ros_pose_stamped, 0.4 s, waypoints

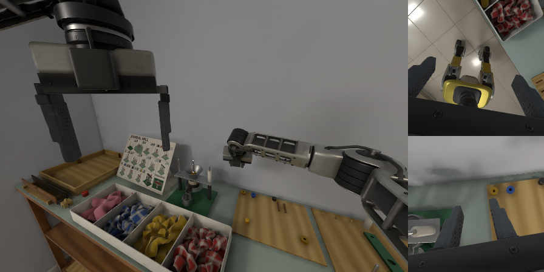R 618 -336 1077, 52 -34 -78, -55 -84 0, 38. L 340 31 1315, 0 0 -100, 0 -100 0, 110. Base. Camera 129 -27 1389, 91 -28 -30, -29 -96 0
right_pose: {position: {x: 0.6178, y: -0.3361, z: 1.0772}, orientation: {x: 0.904, y: -0.271, z: 0.318, w: 0.093}}
right_gripper: {position: 0.0379}
left_pose: {position: {x: 0.3403, y: 0.0314, z: 1.3149}, orientation: {x: 1.000, y: 0.000, z: 0.000, w: 0.000}}
left_gripper: {position: 0.1100}
base: {forward: 0.0000, left: 0.0000, turn_left: 0.000}

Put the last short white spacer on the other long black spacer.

right_pose: {position: {x: 0.5461, y: -0.4586, z: 1.0464}, orientation: {x: 0.885, y: -0.331, z: 0.305, w: 0.115}}
left_pose: {position: {x: 0.3406, y: 0.0316, z: 1.3150}, orientation: {x: 1.000, y: 0.000, z: 0.000, w: 0.000}}
base: {forward: -0.0001, left: 0.0000, turn_left: 0.000}
